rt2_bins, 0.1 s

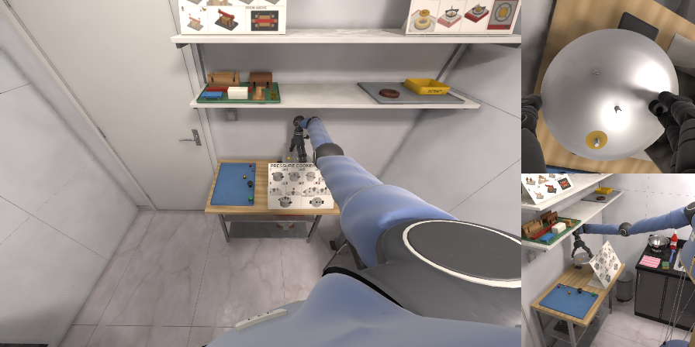R 899 -710 157, -14 -2 -99, -98 16 13, 152, tips 0 -103 170, 15 82 178, -15 86 178. Base. Head -26 44. Camera 130 -42 953, 64 -31 -70, -44 -90 0

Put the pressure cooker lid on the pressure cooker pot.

0 128 128 127 128 129 113 4 128 128 128 128 127 128 128 130 127 128 128 128 128 128
